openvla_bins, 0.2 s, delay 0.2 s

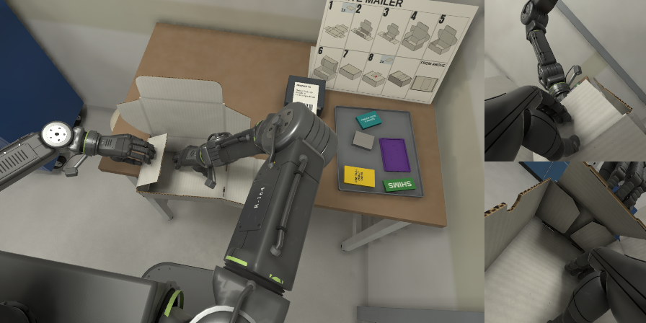R -151 27 909, -4 40 91, -95 -29 8, 81, tips 12 -9 103, 17 86 105, 3 86 105, -11 87 102, -24 85 87. L -270 1 819, 52 37 77, -86 18 48, 25, tips 14 -26 103, 17 -59 104, 4 -66 104, -11 -74 102, -23 -74 92. Base. Camera 1652, 1 -42 -91

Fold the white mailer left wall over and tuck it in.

128 128 128 128 128 128 215 128 128 128 128 128 128 127 129 129 128 128 128 128 128 128 129 130 131 128 111 137 181 128 129 128 128 129 128 128 128 128 128 128 128 128 128 128 128 128 128
